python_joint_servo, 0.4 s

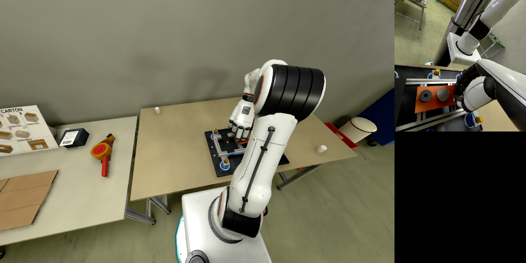R joints 27 21 100 -36 119 147, 415 -185 137, -1 -1 -100, -82 57 1, 21, tips 20 45 176, 34 88 178, 9 87 178, -14 57 86, -30 57 78. Torso joints 514. Base. Camera 16 141 726, 62 -12 -78, -19 -98 0
arm.servo_j([0.464, 0.364, 1.737, -0.636, 2.082, 2.564])
arm.gripper.move(0.021)
arm.move_thumb(0.020, 0.045, 0.176)
arm.move_index(0.034, 0.088, 0.178)
arm.move_middle(0.009, 0.087, 0.178)
arm.move_ring(-0.014, 0.057, 0.086)
arm.move_little(-0.030, 0.057, 0.078)
torso.move(0.514)
base.move(0.000, 0.000, 0.000)

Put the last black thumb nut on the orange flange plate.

arm.servo_j([0.537, 0.354, 1.747, -0.493, 2.042, 2.745])
arm.gripper.move(0.022)
arm.move_thumb(0.020, 0.044, 0.176)
arm.move_index(0.034, 0.089, 0.178)
arm.move_middle(0.009, 0.088, 0.178)
